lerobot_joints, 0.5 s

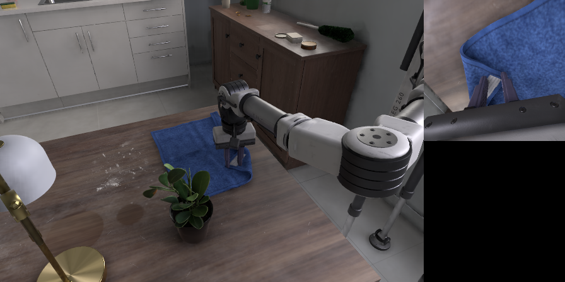R joints -27 89 96 110 93 85 17, 649 -222 769, 0 0 -100, 98 -18 0, 26. Torso joints 559. Camera 914 356 1321, -26 -76 -60, -94 35 -3
{"j1.pos": -26.6, "j2.pos": 89.0, "j3.pos": 96.2, "j4.pos": 110.4, "j5.pos": 92.9, "j6.pos": 84.6, "j7.pos": 16.6, "grip.pos": 24, "t1.pos": 558.7}

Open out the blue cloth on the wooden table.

{"j1.pos": -26.6, "j2.pos": 88.9, "j3.pos": 96.3, "j4.pos": 110.4, "j5.pos": 93.0, "j6.pos": 84.5, "j7.pos": 16.6, "grip.pos": 7, "t1.pos": 558.7}
